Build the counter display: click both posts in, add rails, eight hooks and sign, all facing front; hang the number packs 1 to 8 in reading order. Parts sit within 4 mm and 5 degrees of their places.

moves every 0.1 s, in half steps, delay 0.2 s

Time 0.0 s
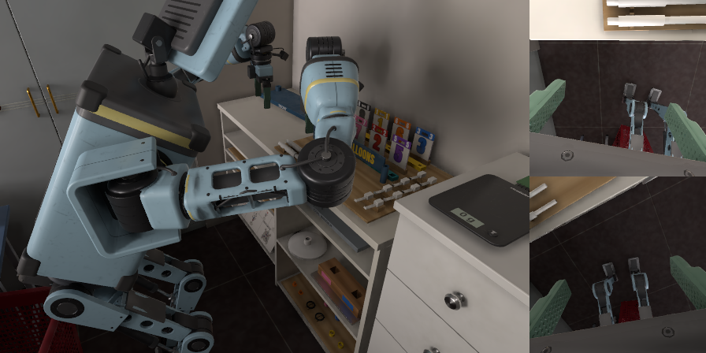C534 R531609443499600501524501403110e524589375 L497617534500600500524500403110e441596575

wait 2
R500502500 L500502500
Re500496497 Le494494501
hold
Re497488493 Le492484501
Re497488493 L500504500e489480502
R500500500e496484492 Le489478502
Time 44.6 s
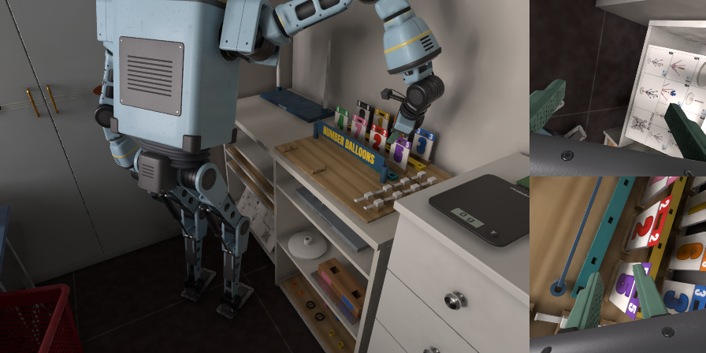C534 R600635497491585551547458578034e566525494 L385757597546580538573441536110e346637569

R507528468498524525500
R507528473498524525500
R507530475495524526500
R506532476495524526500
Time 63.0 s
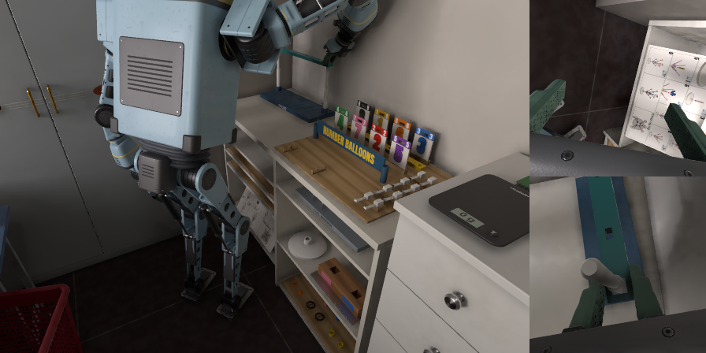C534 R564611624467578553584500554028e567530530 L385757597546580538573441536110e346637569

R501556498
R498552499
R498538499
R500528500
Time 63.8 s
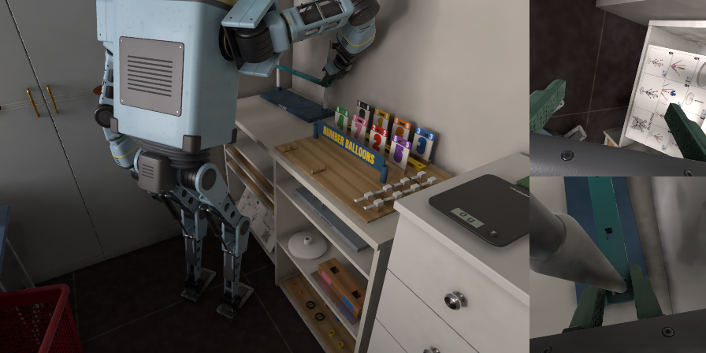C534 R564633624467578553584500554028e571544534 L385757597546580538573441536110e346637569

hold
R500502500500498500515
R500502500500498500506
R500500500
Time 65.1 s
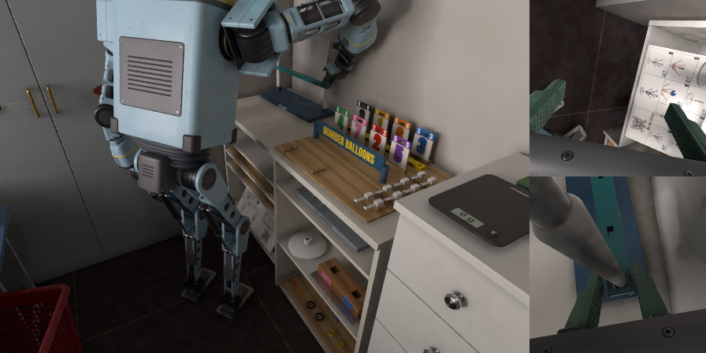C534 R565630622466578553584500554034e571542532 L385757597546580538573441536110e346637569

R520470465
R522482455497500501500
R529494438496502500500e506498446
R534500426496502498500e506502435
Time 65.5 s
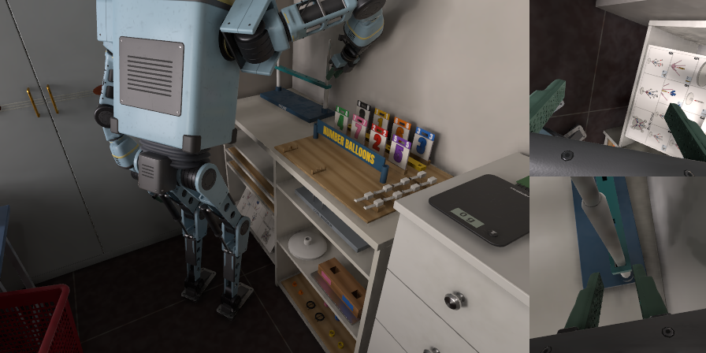C534 R569621615467578553584499554034e571536523 L385757597546580538573441535110e346637569

R539506415494500498500e504506430
R540510406493500497500e500506428
R543514401493500497500e498510425
R545512402494500498500e494510428
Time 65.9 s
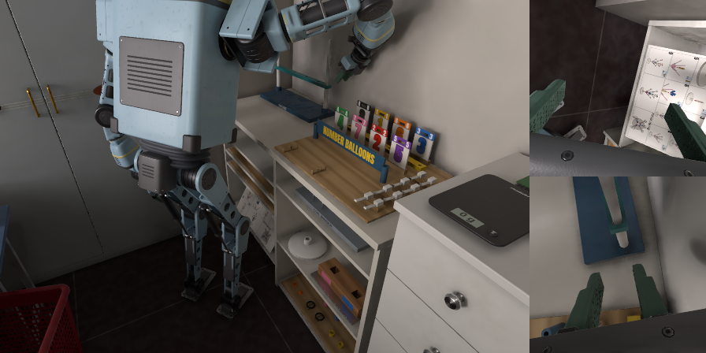C534 R577621599468580551585500553034e572536509 L385757597546580538573441535110e347637569

R543514401493502497500e492510433
R545516402491502496500
R545516402491502496500
R545516402491502496500
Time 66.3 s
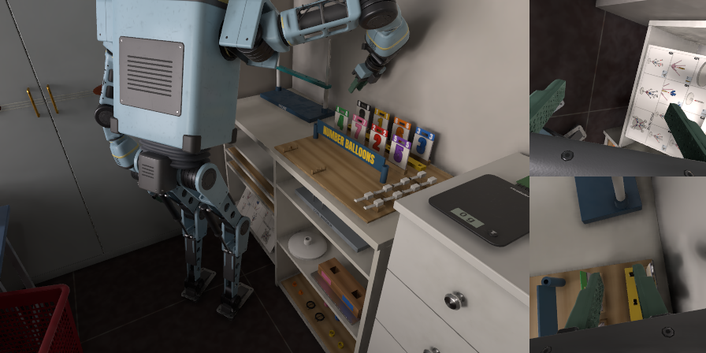C534 R588624574471583547585500552034e571539489 L385757597546580538573441535110e347637569

R546514402490502493500
R550516400488502493500
R550516400490504493500
R549518401490504493500
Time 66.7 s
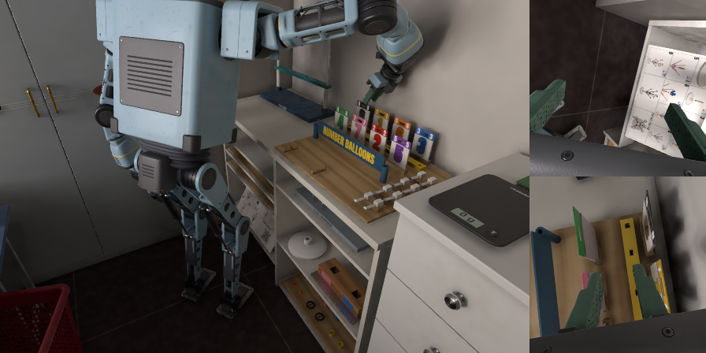C534 R597627555474587542586501551034e568539482 L385757597546580538573441535110e347637569

R548522403492502494500
R548524403493502497500
R548528405494500498500
R547530407494500498500
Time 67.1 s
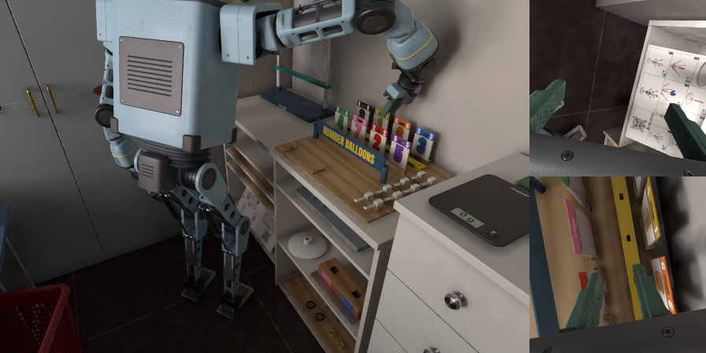C534 R608631534480591537587500549034e566538478 L385757597546580538573441536110e347637569

R549534412494500498500
R550540419493500497500
R551550433490502493500
R552556451487504490500
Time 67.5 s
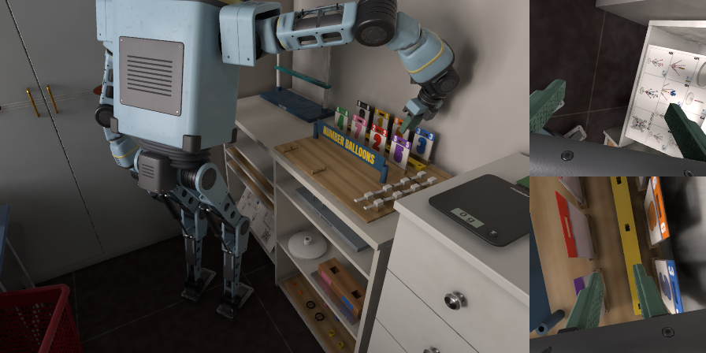C534 R620639511482593533587500548034e568549475 L385757597546580538573441536110e347637569

R543560466487504490500
R530562480490502493500
R517554490495502496500
R507542499
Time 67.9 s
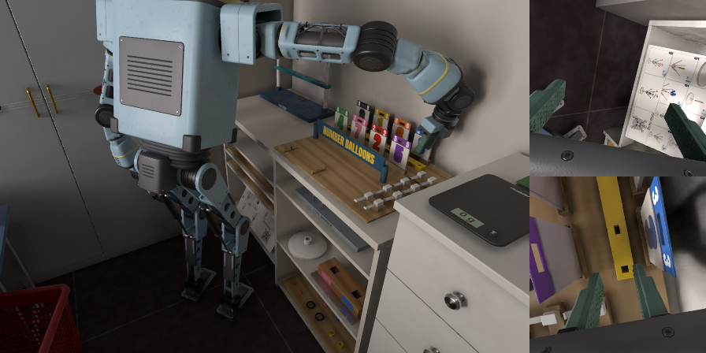C534 R630651501488596526588499547034e568568475 L385757597546580538573441536110e347637569

R503526503499500497500
hold
hold
hold
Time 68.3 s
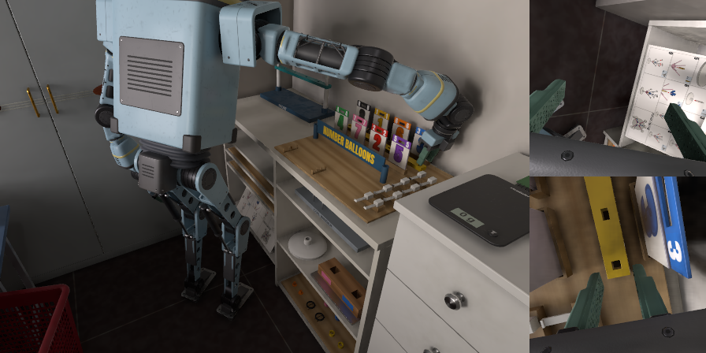C534 R632659500489596525589498546034e568575476 L385757597546580538573441536110e347637569

hold
R498512499
R498522499500502500500
R497524501
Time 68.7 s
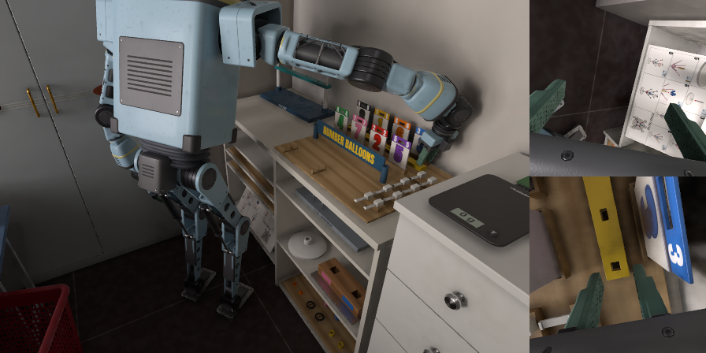C534 R632659500489596525589498546034e568575476 L385757597546580538573441536110e347637569

R498518504
R498516506
R498514504
R500508500
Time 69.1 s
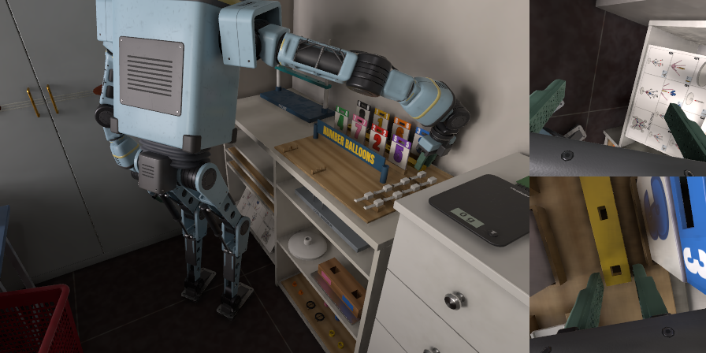C534 R631664500489596525589498545034e568579478 L385757597546580538573441536110e347637569

hold
hold
R499500502500500500466
hold
hold
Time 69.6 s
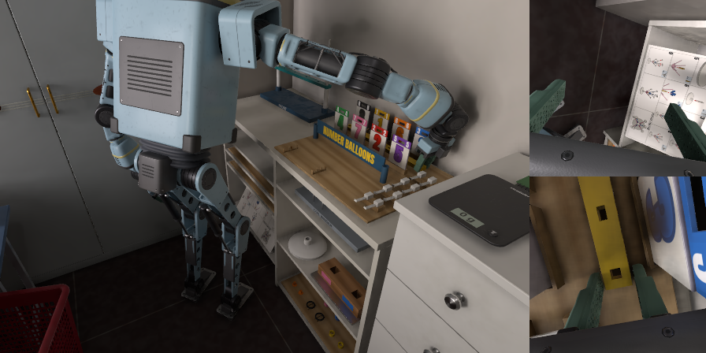C534 R631665500489596525589498545034e567580478 L385757597546580538573441536110e347637569

hold
R500498500
R500492500
R500486500
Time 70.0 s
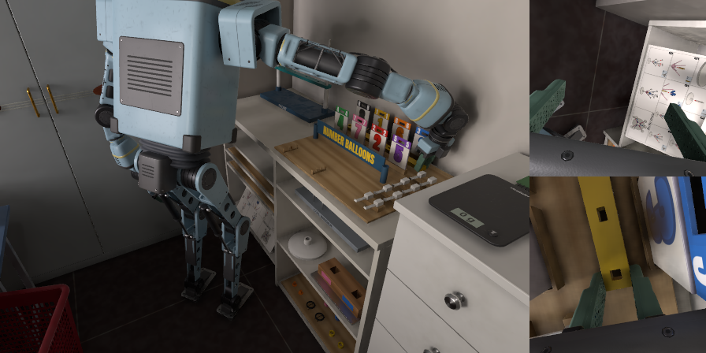C534 R631665501489596525589498545028e567580478 L385757597546580538573441536110e347637569

R500482500
R500478500
R500470500
R499462497502500501500
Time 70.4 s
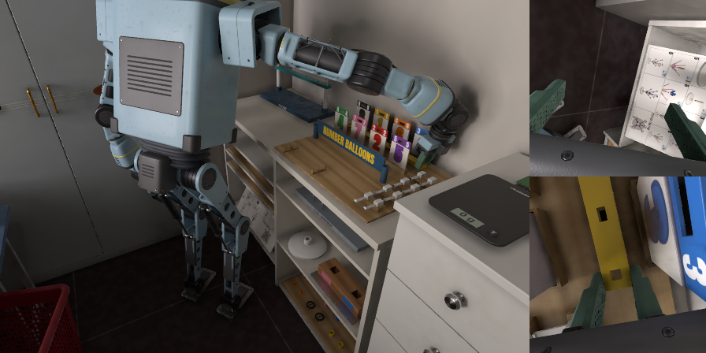C534 R631662501490596524589498545028e568578477 L385757597546580538573441536110e347637569

R501464498
R500472500
R499486502
R500494500
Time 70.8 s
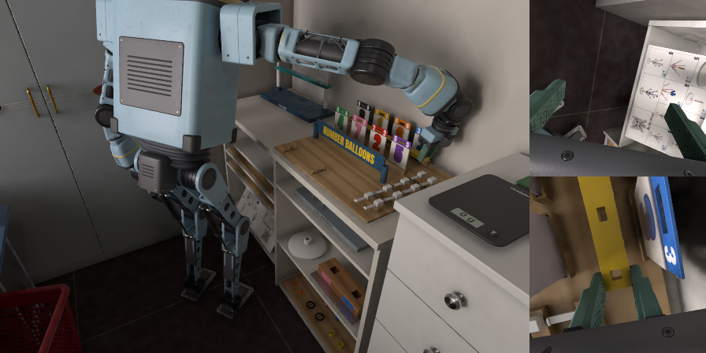C534 R631655501490596525589498545028e568568475 L385757597546580538573441536110e347637569

hold
hold
R497488501
R496472505502500501500
R491460516502498501500
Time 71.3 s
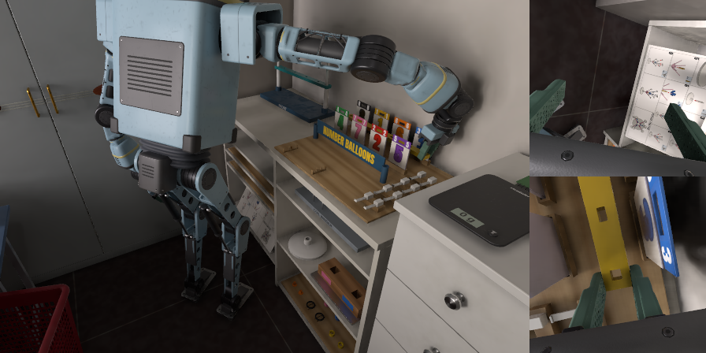C534 R631654501489596525589498545028e569566475 L385757597546580538573441536110e347637569

R479454528
R469446541502496501500
R463438551501494503500
R456434562501494503500e485424504
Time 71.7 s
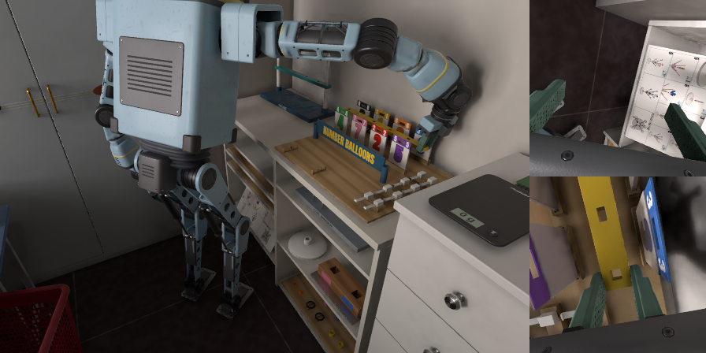C534 R629646504489596525589498546028e569556476 L385757597546580538573441536110e347637569

R454432567
R453434569503496503500
R452434571503494503500
R453438573
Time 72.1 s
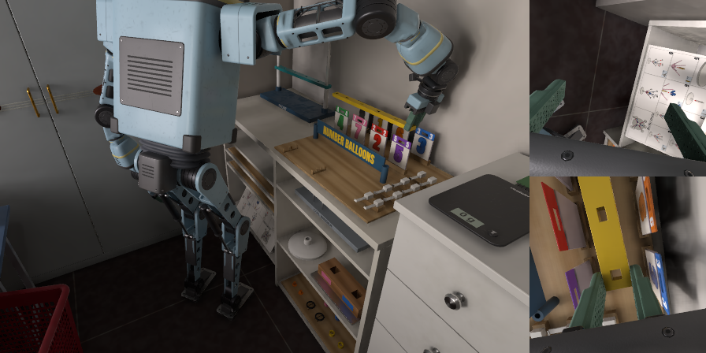C534 R618631519488596524587499549028e565535479 L385757597546580538573441536110e346637569

R452440575502496501500
R453444578
R453444580
R453446580501498503500
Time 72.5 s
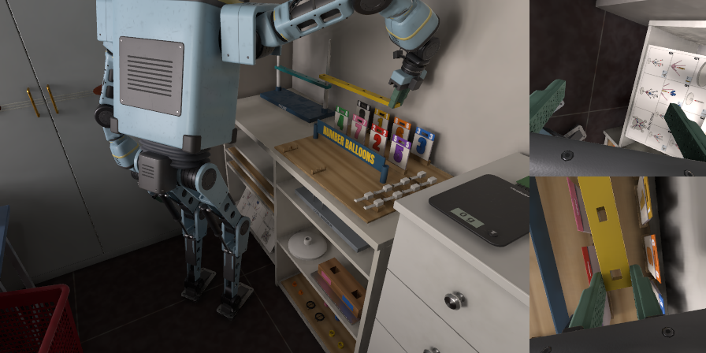C534 R608619533487596524585499552028e563525482 L385757597546580538573441536110e346637569

R453446580
R451444577
R450442576
R450444576499498502500
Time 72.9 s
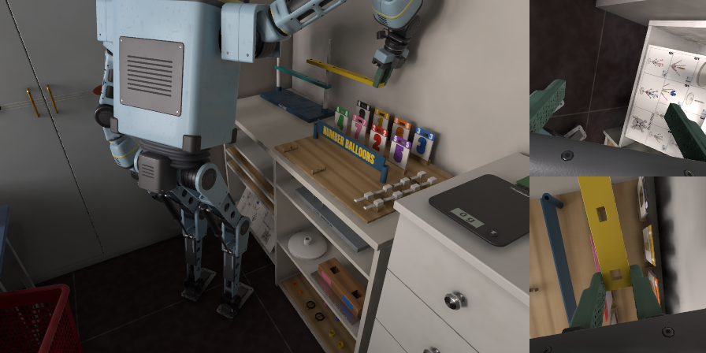C534 R597607550486596523585500553028e559515490 L385757597546580538573441536110e346637569

R452444575e486474533
R454446580e499494522
R457450584e510510517
R463452586e513510532
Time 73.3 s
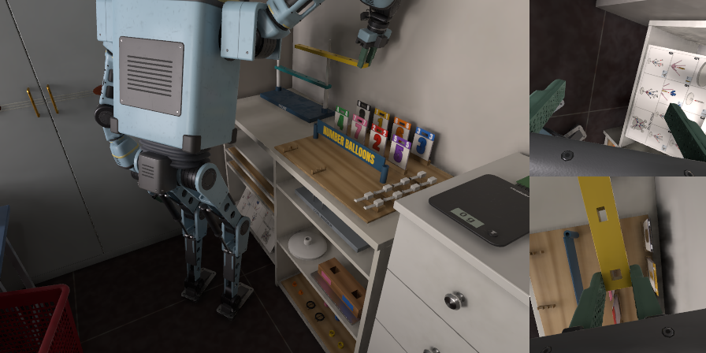C534 R585593569485596522584501554028e555507500 L385757597546580538573441536110e347637569

R468454589e512510542
R470454594e514514548
R470460594e517522555
R473458593e514522558
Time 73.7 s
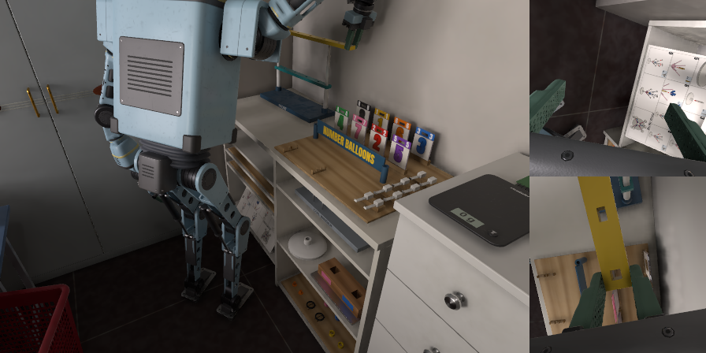C534 R577584586485596522584501554028e557508506 L385757597546580538573441535110e346637569

R476462590503500499500e510522563
R478468582e506522561
R478476571e504522556
R484484558e504522547
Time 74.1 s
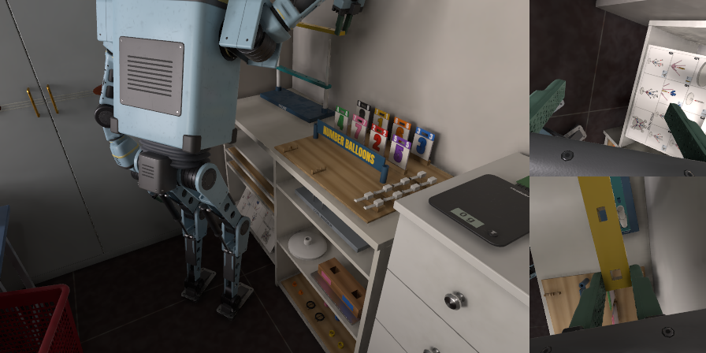C534 R571575606485596521584501554028e560512520 L385757597546580538573441536110e346637569

R487492545e501518538
R493506525e506518522
R497514512e508516506
hold
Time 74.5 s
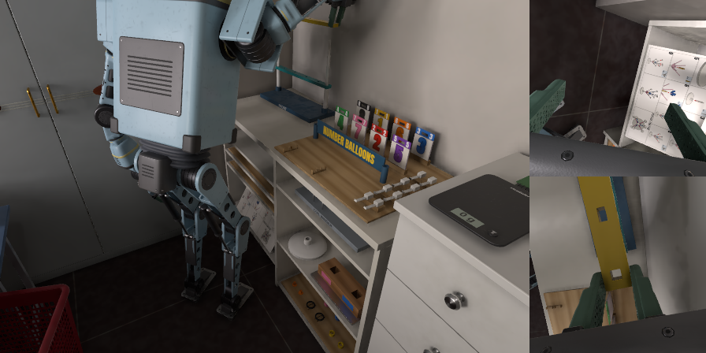C534 R567572620485596522584501554028e560517532 L385757597546580538573441536110e346637569

R500504500
hold
hold
R498508499502500501500
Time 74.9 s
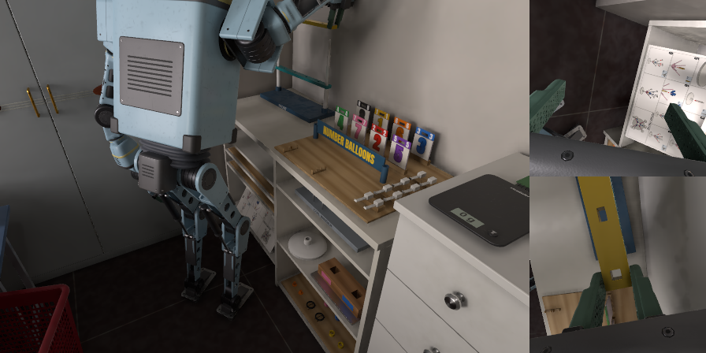C534 R566574621485596522584501554028e561519533 L385757597546580538573441536110e346637569

R498518499
R498526499
R496526500
R496524500503500499500
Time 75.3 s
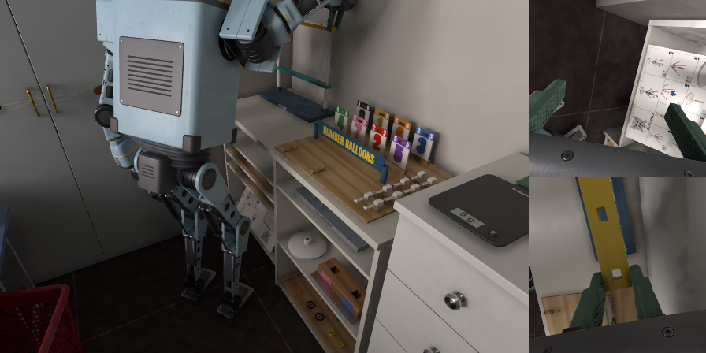C534 R566576621485596522584501554028e561519532 L385757597546580538573441536110e346637569

R498518499
R498510499
hold
hold
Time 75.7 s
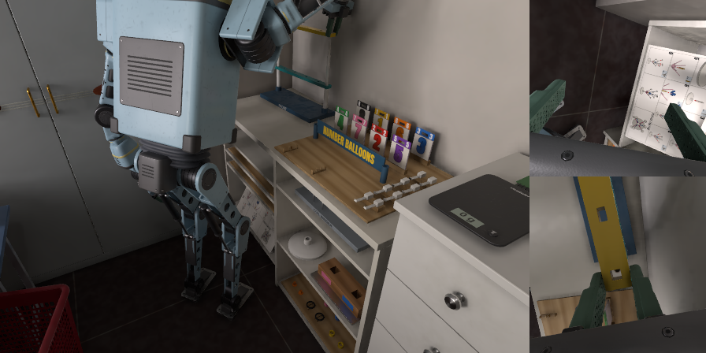C534 R565581621485596523584500554028e562521532 L385757597546580538573441536110e346637569

hold
R500506500
R500512500500502500500
R500516500
R499514502
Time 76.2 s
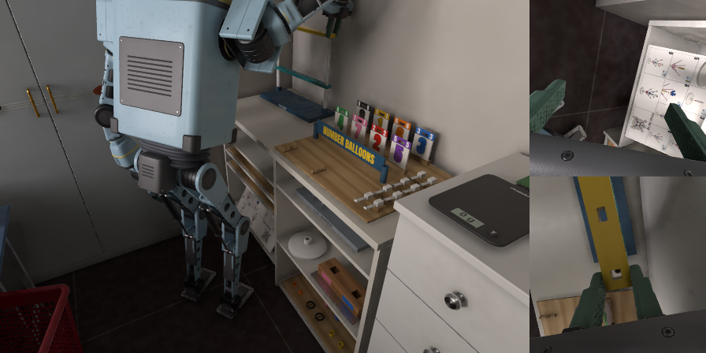C534 R565582621485596523584500554028e562521532 L385757597546580538573441536110e346637569

R500514500
R500514500
R500510500
hold
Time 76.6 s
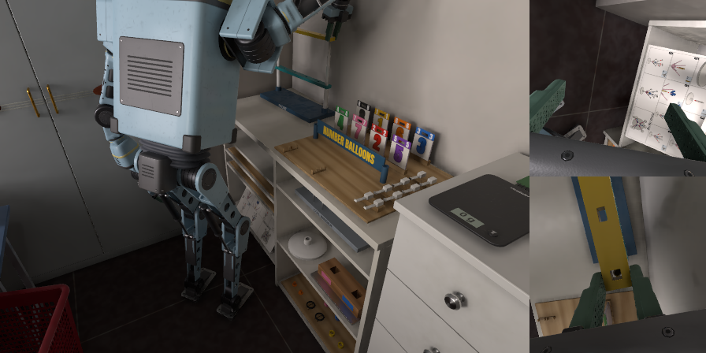C534 R565586621486596523584500554028e563521532 L385757597546580538573441536110e346637569

R500498500
hold
R500502500
R500512500
R500524500
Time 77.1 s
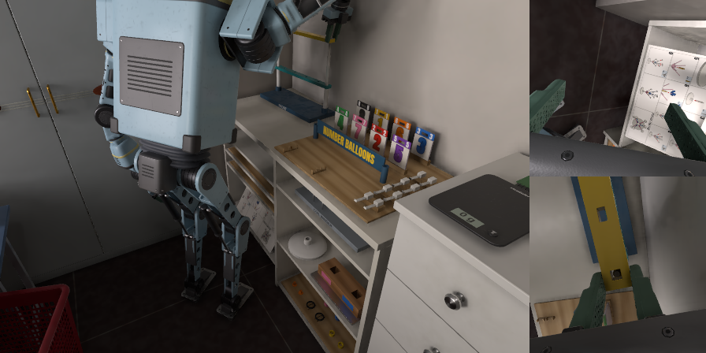C534 R565587621486596523584500554028e563522533 L385757597546580538573441536110e346637569

R500536500e509518504
R500542500e510520502
R500536500e508516501
R500526500e505510504
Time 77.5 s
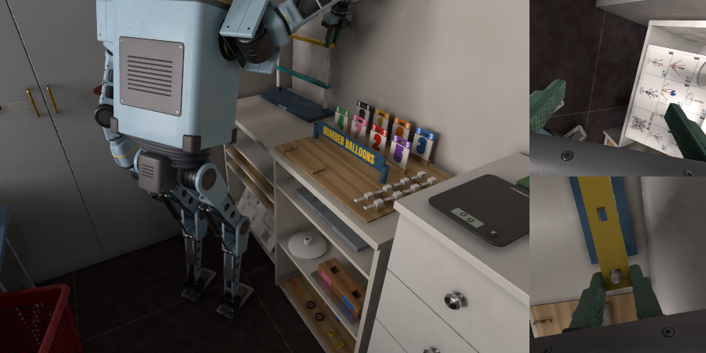C534 R565593621486596523584500554028e564524533 L385757597546580538573441536110e346637569

R500522500e504508502
R500518500e504508502
R500510500e503506497
hold
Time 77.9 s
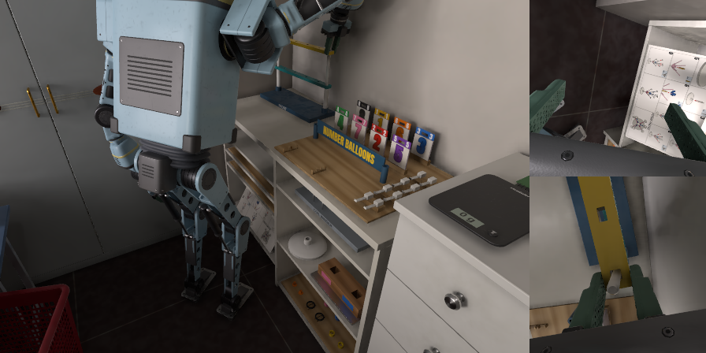C534 R565599621486596523584500554028e565527534 L385757597546580538573441536110e347637569

hold
R500502500500500500514
hold
R501496498
R502482494500500500488
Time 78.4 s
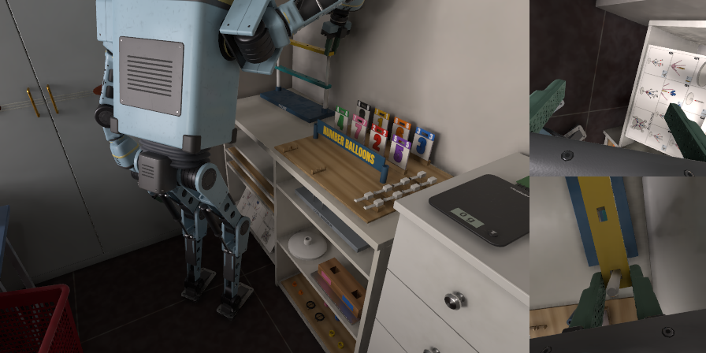C534 R565599621486596523584500554036e565527534 L385757597546580538573441536110e347637569

R504464491
R505450489
R507448488
R507452488
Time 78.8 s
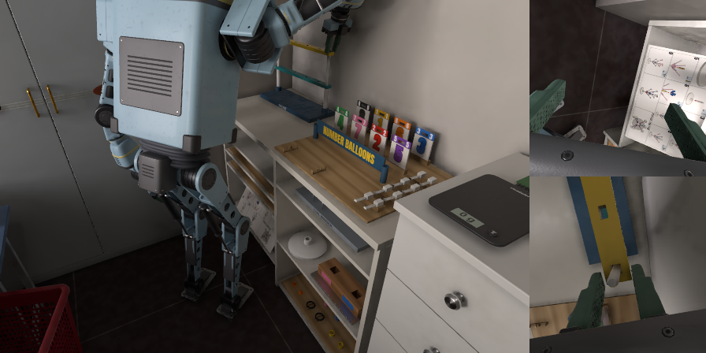C534 R566594620486596523584499554030e564524531 L385757597546580538573441536110e346637569

R505466483
R506484472502504501500
R507500457502508501500e514506454
R508510442504508502500
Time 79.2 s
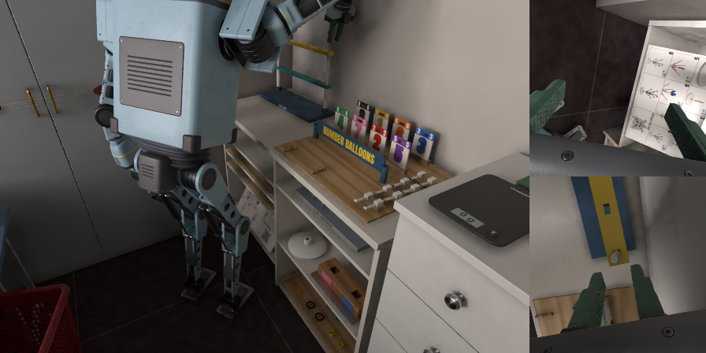C534 R567585616486596523585499553030e564521526 L385757597546580538573441536110e347637569

R507520429504510502500
R508526416506514502500
R508532410506514502500
R508536405506514502500e513562388
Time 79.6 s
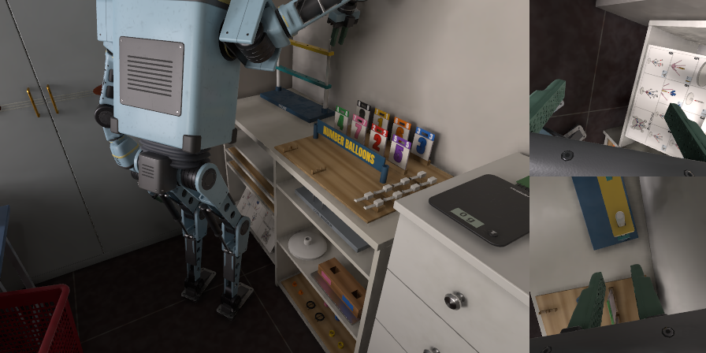C534 R569587604487596526588499548030e567524514 L385757597546580538573441536110e346637569

R508536410504514502500e509578393
R508534421504514502500
R506530431504512502500
R503528438502510501500
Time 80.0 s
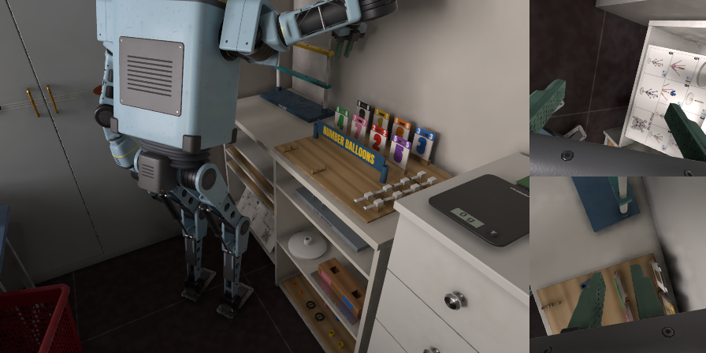C534 R572595584489594532593498537030e570537490 L385757597546580538573441535110e346637569

R502524444503510499500e487658455
R506524446503510499500e475644467
R511526435502512501500e461620468
R511532420502516501500e443620460
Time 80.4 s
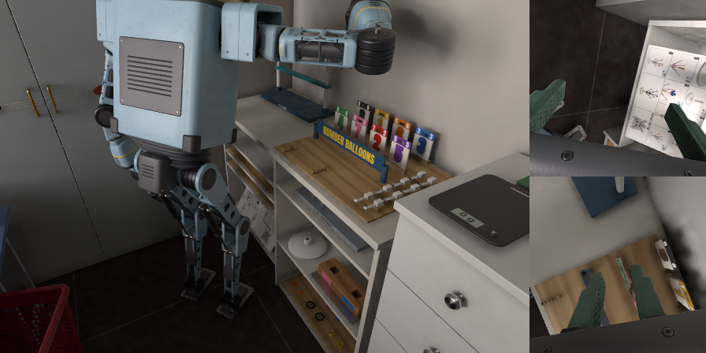C534 R572600570492593537595497530030e569567475 L385757597546580538573441536110e346637569

R513538405504520500500
R515542400504522500500
R516540398504524500500e407576449
R516542398504528500500e402546438
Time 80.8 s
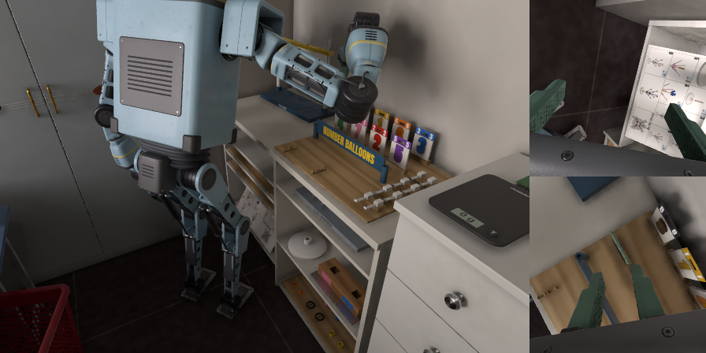C534 R575607554496591541598496518030e556595467 L385757597546580538573441536110e346637569

R516542398505532498500e398538443
R514542397506534496500
R511542398506534496500
R508540401508536497500
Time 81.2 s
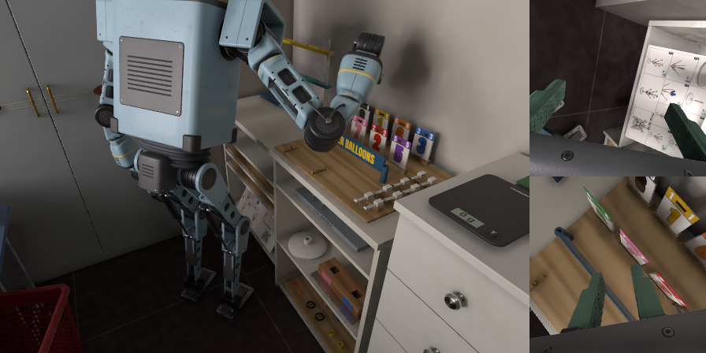C534 R578616532506588546600495497030e534609455 L385757597546580538573441535110e347637569

R506540400508536497500
R500538400510534498500
R497538401510534498500
R497538401511536496500
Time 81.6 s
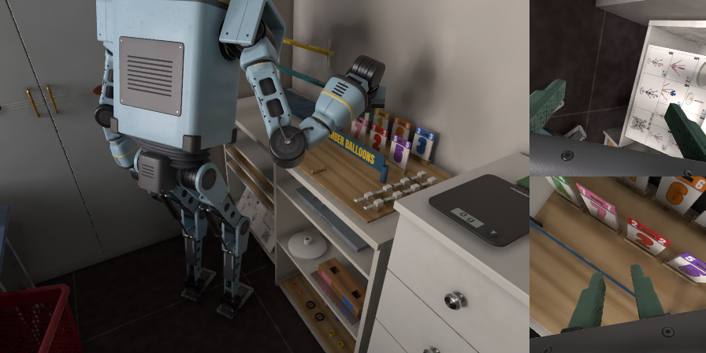C534 R580625510521585549595494470030e510618451 L385757597546580538573441536110e346637569

R495538400511536496500
R495538402511536496500
R495540402509536495500
R495540400509534495500
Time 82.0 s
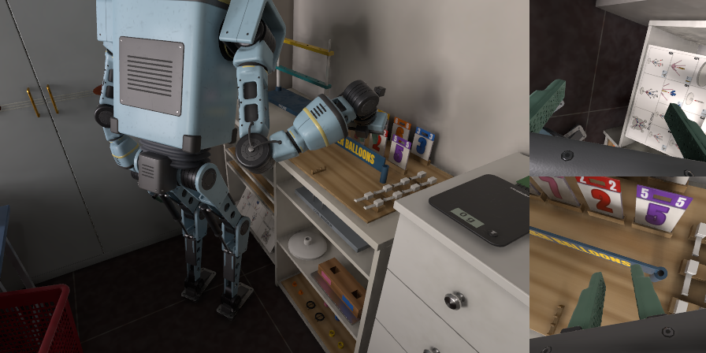C534 R580634485538579548582496443030e486623454 L385757597546580538573441536110e346637569

R495538400509534495500e461512525
R495536406509534495500e470514524
R495534415507530494500e479510519
R497528427506526496500
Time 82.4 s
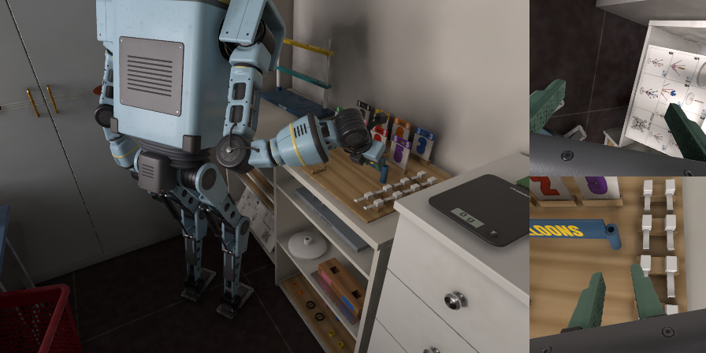C534 R579642466551574543566498425030e478625457 L385757597546580538573441536110e347637569

R497522442505522498500
R498516455503516497500
R497512471501510498500
R499506487
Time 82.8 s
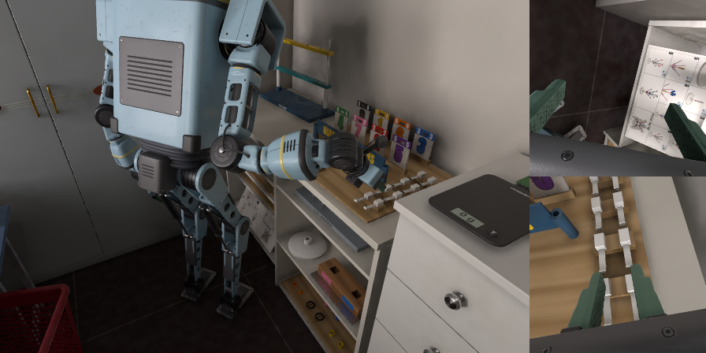C534 R578648449561571535550500413030e475626460 L385757597546580538573441536110e347637569

hold
R500500500
hold
B500501500
B499506501
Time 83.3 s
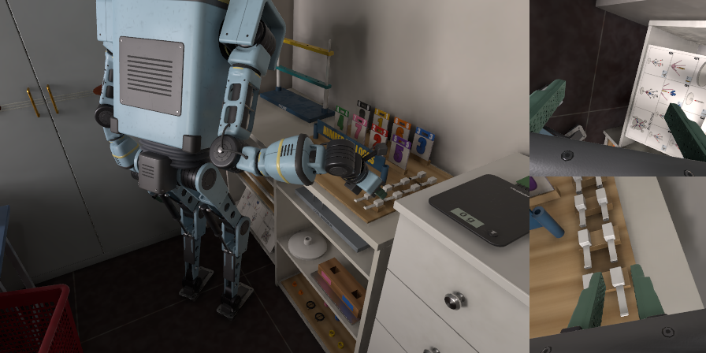C534 R578649445564570533546500411030e474626461 L385757597546580538573441536110e347637569

B498514502
B498522503
B497526504
B497525504
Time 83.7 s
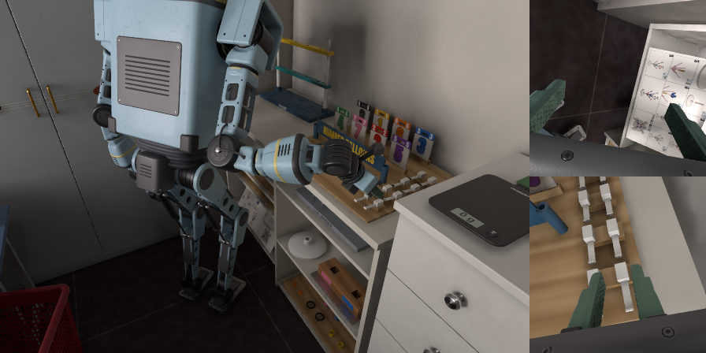C534 R575650447563570533546501411030e472626462 L381757598546580538573441536110e344637570

B498521503
B499513502
hold
hold
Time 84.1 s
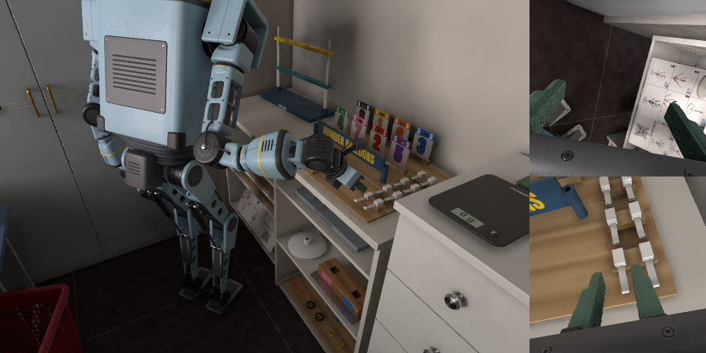C534 R565649453563570534547500412030e463626466 L371757601546580538572441537110e333637573

hold
hold
hold
hold
